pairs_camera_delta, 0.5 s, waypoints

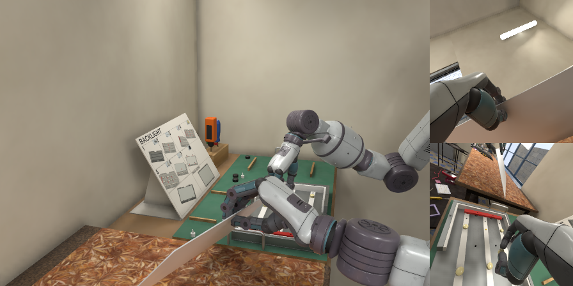R 217 169 1278, 1 96 28, -76 19 -62, 1, tips 24 43 133, 28 72 136, 9 55 78. L 40 139 767, -73 36 59, 43 90 -2, 0, tips 22 -46 152, 33 -62 153, 7 -64 153. Base. Camera 599, -1 -96 -28

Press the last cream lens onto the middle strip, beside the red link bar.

R: position x=-18 y=+48 z=-87 rotation rx=-0.4 ry=-8.8 rz=-2.7 grip=-1 thumb thumb_x=+0 thumb_y=+6 thumb_z=-2 index index_x=+1 index_y=-5 index_z=-2 middle middle_x=+0 middle_y=+0 middle_z=+0 | L: position x=+1 y=-1 z=+0 rotation rx=+0.1 ry=+0.0 rz=+0.2 thumb thumb_x=+2 thumb_y=-23 thumb_z=-9 index index_x=-5 index_y=+16 index_z=-9 middle middle_x=+0 middle_y=+12 middle_z=-7 | base forward=+0 left=+0 turn_left=+0.0
